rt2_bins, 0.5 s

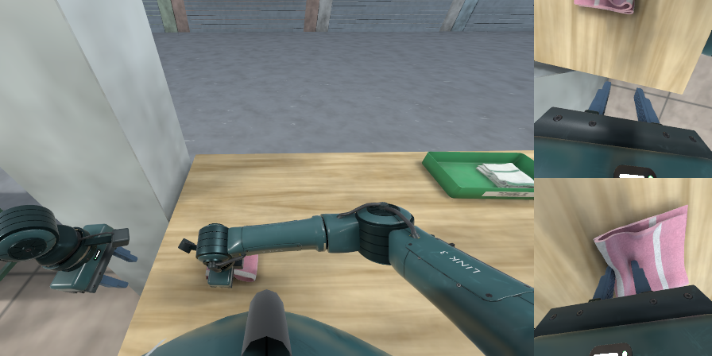R 372 100 819, 22 1 -98, 98 -3 22, 29. L 322 309 921, 18 -15 -97, -98 1 -18, 42. Base. Head 0 42. Camera 112 0 1383, 74 0 -67, 0 -100 0

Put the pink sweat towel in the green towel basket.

0 131 128 127 128 129 128 207 128 128 128 128 128 128 158 128 128 128 128 128
